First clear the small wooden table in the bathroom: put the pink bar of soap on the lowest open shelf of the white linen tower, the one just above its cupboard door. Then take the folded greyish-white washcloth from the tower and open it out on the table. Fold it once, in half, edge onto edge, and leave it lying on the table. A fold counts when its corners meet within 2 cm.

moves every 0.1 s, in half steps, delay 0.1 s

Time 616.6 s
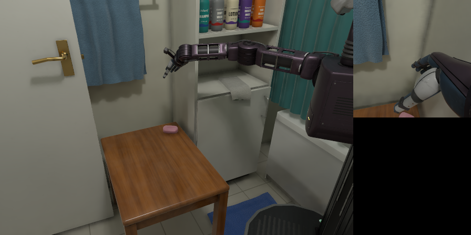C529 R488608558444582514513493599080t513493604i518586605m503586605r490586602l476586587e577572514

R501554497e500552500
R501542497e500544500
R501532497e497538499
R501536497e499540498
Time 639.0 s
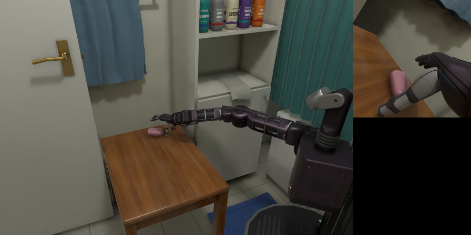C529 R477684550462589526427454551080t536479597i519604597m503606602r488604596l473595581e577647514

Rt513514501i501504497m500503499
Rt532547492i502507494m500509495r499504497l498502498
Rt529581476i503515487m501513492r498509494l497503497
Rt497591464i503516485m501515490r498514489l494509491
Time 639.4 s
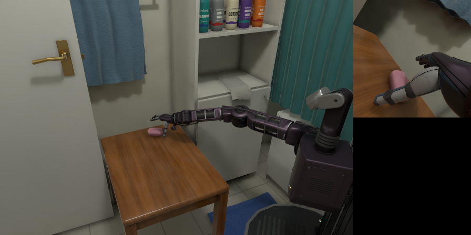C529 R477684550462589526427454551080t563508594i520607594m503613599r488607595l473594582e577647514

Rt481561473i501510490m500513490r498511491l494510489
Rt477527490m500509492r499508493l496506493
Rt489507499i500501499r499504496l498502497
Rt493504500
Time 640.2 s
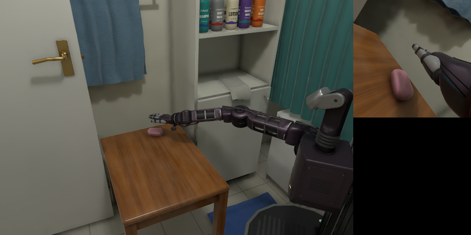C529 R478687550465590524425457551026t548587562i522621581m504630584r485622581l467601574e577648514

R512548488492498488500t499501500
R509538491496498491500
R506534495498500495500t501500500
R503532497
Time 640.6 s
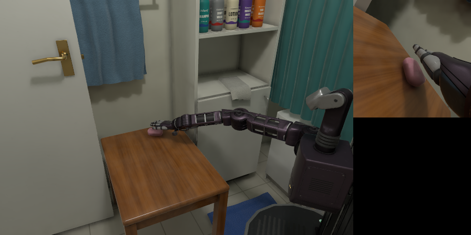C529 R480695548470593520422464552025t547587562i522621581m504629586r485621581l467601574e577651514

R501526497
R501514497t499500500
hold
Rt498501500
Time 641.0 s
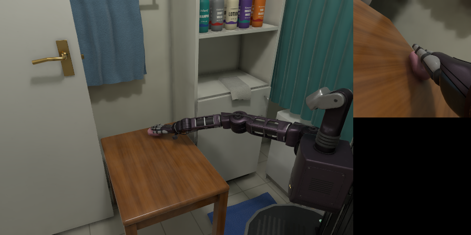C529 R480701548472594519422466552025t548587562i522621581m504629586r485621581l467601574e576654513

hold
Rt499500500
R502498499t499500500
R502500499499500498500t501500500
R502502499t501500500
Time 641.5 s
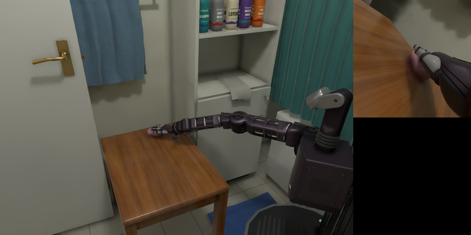C529 R480701548472594519422466552024t546587562i522621581m504629586r485621581l467602574e576654513

R501502497
hold
R501502497
R505502496
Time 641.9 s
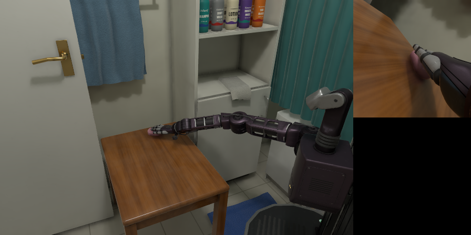C529 R481701548472594519422466552025t547587562i522621581m504629586r485622581l467602573e576654512

R509502491
R514502487
R517502484
R519500483
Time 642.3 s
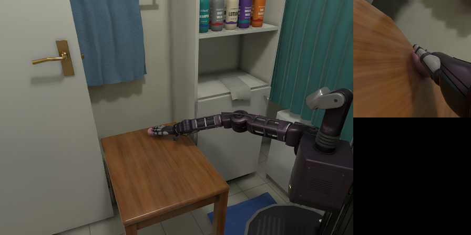C529 R482702546472594519422466553025t547587562i522621581m504629585r485622581l467602573e577653515

R520498482
R519498483
R515498484m500499502
R509500491m500500501
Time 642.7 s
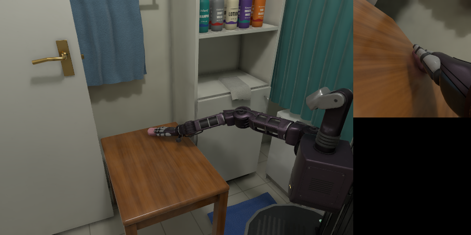C529 R485702543472594519422466552025t547587562i522621581m504629585r485622581l467602573e581651520

hold
Rm500501499
R501498497r500500501
Rr500501500
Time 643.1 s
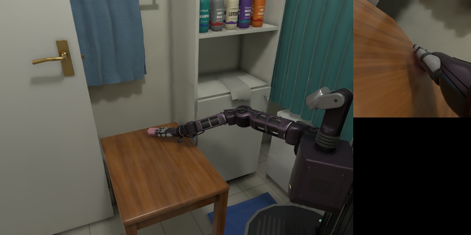C529 R487702542472594519422466552025t547587562i522621581m504630585r485622581l467602573e582651521

Rr500499501l500500499
R498496501m500500499r500499501l500501498
R489490509l500500499
R481486517498498501500l500500499
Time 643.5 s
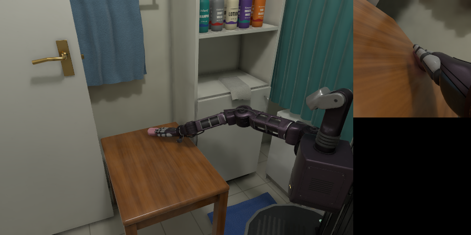C529 R486702542472594519422466553025t547587562i522621581m504629586r485622582l467601574e582650521

R476490520m500501498
R479496521500500500500m500501498l500501499
R481504515l499503497
R487506510
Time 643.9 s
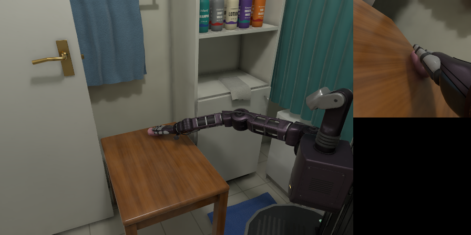C529 R482701547472594518421467552024t547587562i522621581m504627588r485622582l467600575e578652516

R495506504500500500500
Rl500502498
Rm501501498l500502498
Rm501501498l500502498
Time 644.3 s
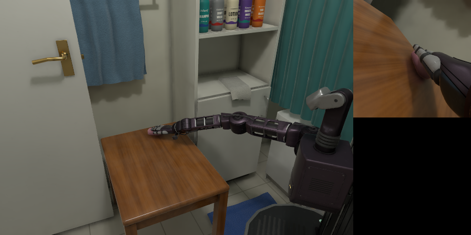C529 R481702548472594518422467552024t547587562i522621581m503628587r485622582l467603572e576655512

Rm501501497
R501502497m501501497
R501504497m501501497
R501506497501500497500m501501497
R501508497m502497501
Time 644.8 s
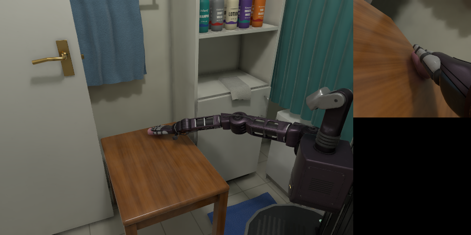C529 R481702548472594518422467552025t547587562i522621581m503629586r485622582l467604571e575655512

R501510497i500497503m502497501
R502510499i500497503m502499498
R502498499i500498501
Ri499500500m500499500
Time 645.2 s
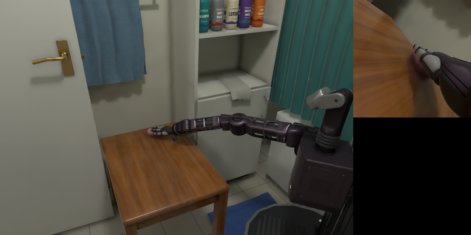C529 R480703548472594519422466552025t547587562i523621581m504630582r485623581l467604571e575656511

Ri499499500m500499502
Ri499499501m499499503r500499501
R501498497m499499504
Rr500499502
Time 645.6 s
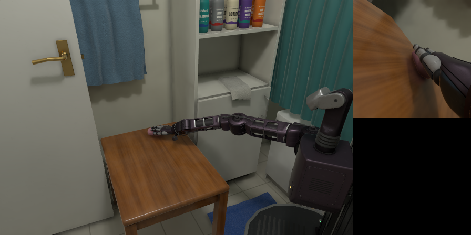C529 R480703548473594519421467552025t547587562i523621580m505630582r485622581l467604571e575656511

Rm499498503
Ri500499502m500497503r500499501
R503502497m500497503
Rm500497503r500500499
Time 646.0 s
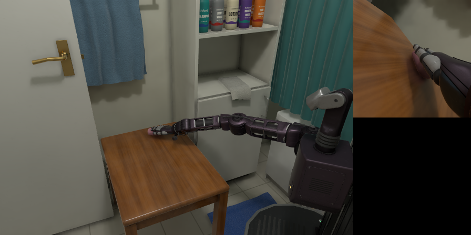C529 R480702548473594519421467552025t547587562i522621580m503630584r485622582l467604571e575656511

hold
Ri500499501m500497504r500501498
R506502495r500501498
R510502493r500501498
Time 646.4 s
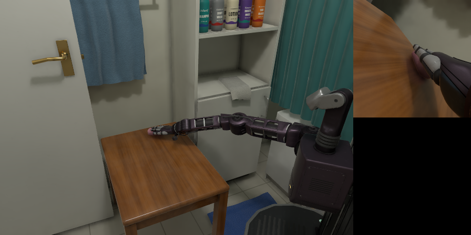C529 R480702548473594519421467552025t547587562i522621581m503630584r485621583l467604571e575655511

R516502491r500501497
R518502487m500496504r500501497
R520500486r500500497
R518500487m501496505r500500497
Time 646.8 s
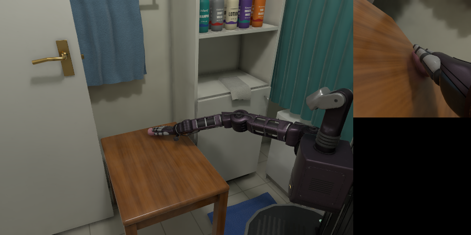C529 R483702546473594519421467552025t547587562i522620582m503630584r485622582l467604571e578653515

R517500490
R514500492i500500499
R508500494m500495505r500502499
hold
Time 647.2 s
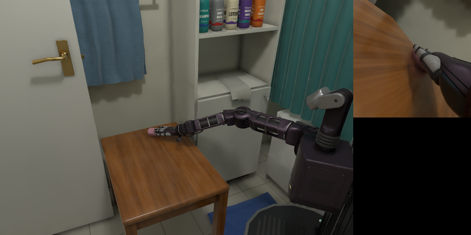C529 R485702544473594519421467552025t547587562i522620582m504630585r485621580l467604571e581651519

Rr500501501
Ri500500501m499496505r500499503
Rr500498503
R501482502500502500500i500500501
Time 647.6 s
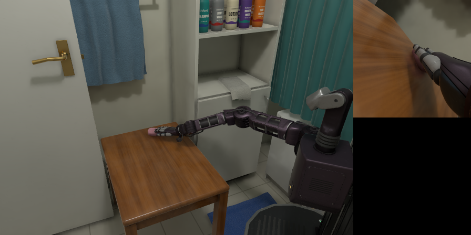C529 R486702544473594519421467552025t547587562i522620581m504629585r485624580l467604571e581651520

R500452504498502501500m499495505
R495424518501506506500m499495505
R488408536502512514500i500500499m500502497
R483410549505516520500m500504495
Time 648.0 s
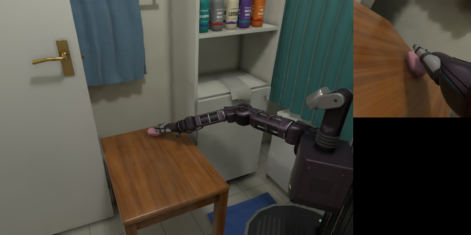C529 R485695546472594519423466554022t547587562i522620582m503624591r485622582l467604571e582647520

R483420549505516520500
R484432542504514518500m500502498
R487444534504512514500
R493462523502508510500
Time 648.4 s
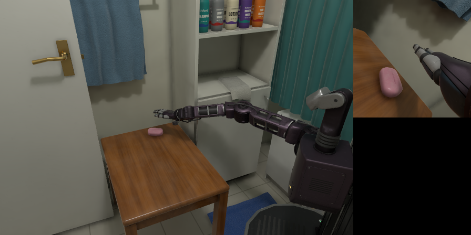C529 R482679555462589525434455560024t547587562i522620581m503628586r485622582l467604571e580643518

R496480511
R499492503502502504500
hold
hold
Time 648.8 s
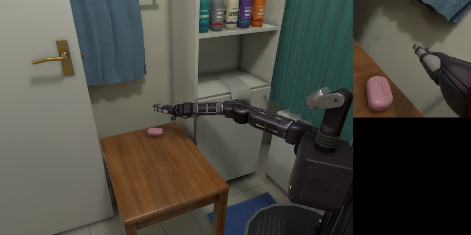C529 R480674559459587527438452562024t547587562i522620581m503629586r485622582l467604571e579643516

hold
Ri500498502m500495505r501495505l500499500
Ri499499502r502496505
Ri499499502m500495505r502495505
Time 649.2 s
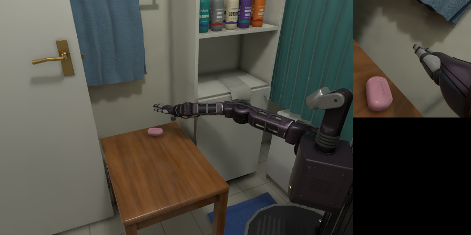C529 R480674559459587527439452562023t547587562i522619582m503626588r486619585l467603572e579643516

Ri499498502m500495505r501495504
Rm500495505r500495504
Ri499498502m500495504r500495504
Ri500498502m500494504r500495504
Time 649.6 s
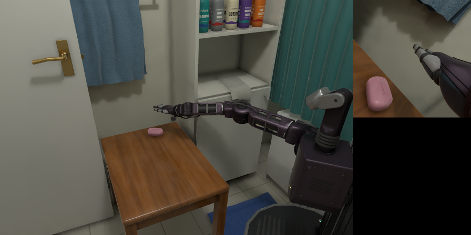C529 R480674559459587527438452562018t547587562i521617584m503619595r487612591l467602574e579643516

Ri500498502m500495504r501495504
Ri500498502m500495504r501495503
Ri500498502m500496502
Ri500498502m500499501r500498501
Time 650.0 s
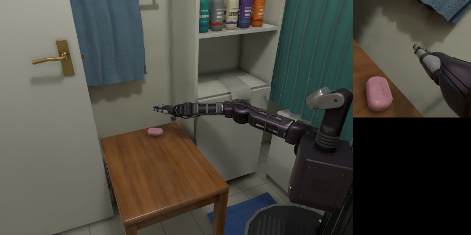C529 R480674559459587527438452562014t547587562i521615587m503613600r488606595l467602573e579643516

Ri500498502m500499500
Ri500498502m500499500
R501502497m500499500
R501514497i499498502m500498501e500516500
R502532499m500498501e500532500
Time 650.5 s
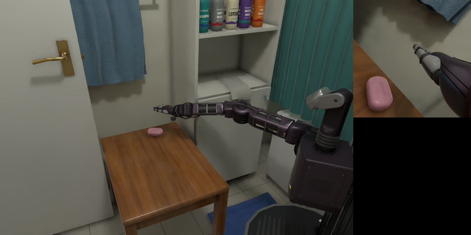C529 R480675559459587527439451562011t547587562i521612590m504611600r488605595l467602573e579644516

R502546499i500498502m500498501e500546500
R501554497i500498502m500498500e500554500
R501554497i500498502m500498500e500554500
R502552499i500498502m500498501e499552498
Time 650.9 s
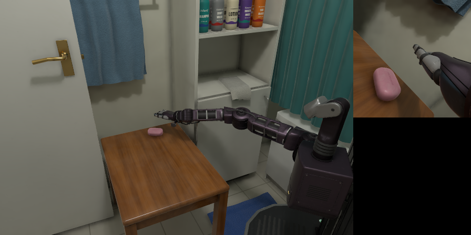C529 R480684559459587527439452562009t547587562i520610592m504608601r488605595l467603573e579651516

R502548499i500498502m500497501e499550498
R501542497i500498502e499548498
R501532497i500497502e499544498
R501516497m500499500
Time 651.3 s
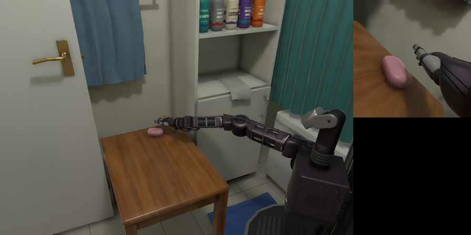C529 R480694559459587527439452562006t547587562i520608594m504605602r488605595l467603572e579661516

hold
hold
hold
hold
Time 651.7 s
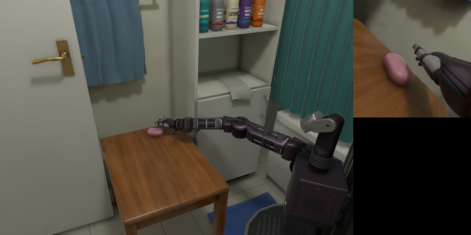C529 R481695559459587527439452562005t547587562i520606595m504604602r488605595l467603572e579664516

hold
R492512506
R485524511
R485530511502500499500
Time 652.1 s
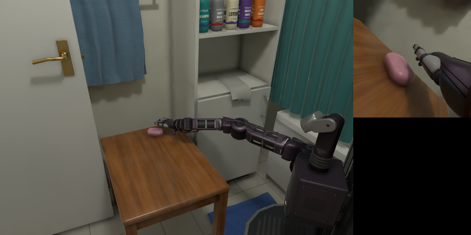C529 R479697559459587527438452562005t547587562i520606595m504604602r488605595l467603572e578665515

R492528506
R496526502
R499526498
R500516491
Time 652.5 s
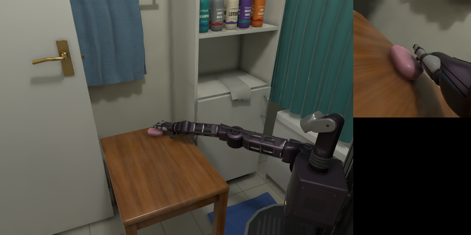C529 R478702561459587528438451562005t547587562i520606595m504604602r488605595l467603572e572672507

R500506485
R500498480i500499501
R498498477i499498502
R498498477
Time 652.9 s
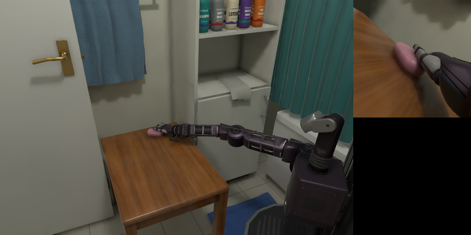C529 R477704558459587528438451562005t547587562i520606595m504604602r488605595l467603572e573672509

R499498478
R499500478
R499498478i501501499
R497498479i501502498
